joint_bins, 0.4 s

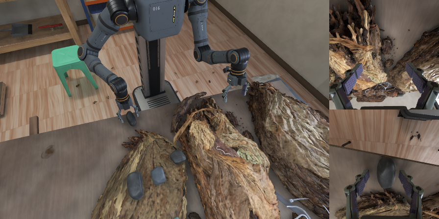R joints -16 45 121 39 -82 18, 411 -324 22, 25 2 -97, -7 100 0, 79. L joints 28 0 102 -1 -108 0, 591 216 161, 37 0 -93, 0 100 0, 106. Torso joints 647. Camera 955 -349 896, -50 22 -84, 39 92 2

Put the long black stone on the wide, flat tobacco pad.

129 126 127 127 127 127 93 128 128 128 128 128 128 255 128
